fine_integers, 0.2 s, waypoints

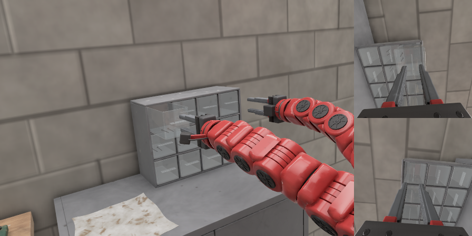R 764 -195 253, 100 0 0, 0 0 -100, 27. L 724 95 252, 100 0 0, 0 0 100, 29. Camera 29 454 443, 88 -43 -21, -46 -88 -10
76367,-19488,25349,-12098,12133,-12080,2700,72394,9468,25231,12057,12096,12092,2855

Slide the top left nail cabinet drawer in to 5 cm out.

76357,-19484,25367,-12086,12133,-12071,2700,74229,9457,25105,12112,12130,12067,2855
